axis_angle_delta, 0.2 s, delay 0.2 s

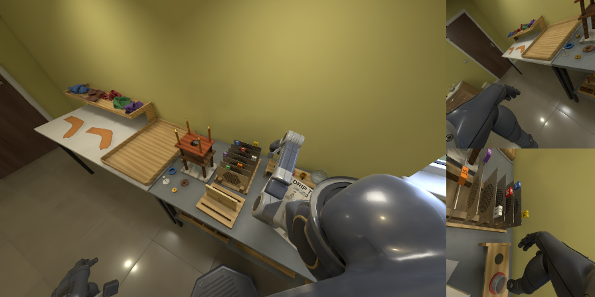R 468 -561 229, -16 -36 -92, 99 -4 -16, 71, tips 15 4 124, 24 89 126, 6 90 125, -10 40 66, -22 39 59. L 298 296 254, 13 4 -99, -95 -28 -13, 96, tips 15 12 123, 21 -106 124, 4 -106 125, -13 -107 122, -28 -104 102. Base. Head -26 46. Camera 105 -36 863, 63 -30 -72, -44 -90 0

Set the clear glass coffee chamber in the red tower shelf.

right position: -4.3 -8.1 -4.9; rotation: 0.53 -0.44 -0.73 24.4; gripper: 7.0; thumb: 0.0 0.0 0.0; index: 0.0 0.0 0.0; middle: 0.0 -0.1 0.0; ring: 0.0 0.0 0.0; little: 0.0 0.0 0.0
left position: 0.0 -0.1 0.0; rotation: -0.96 0.29 0.05 0.1
base: 0.0 0.0 0.0
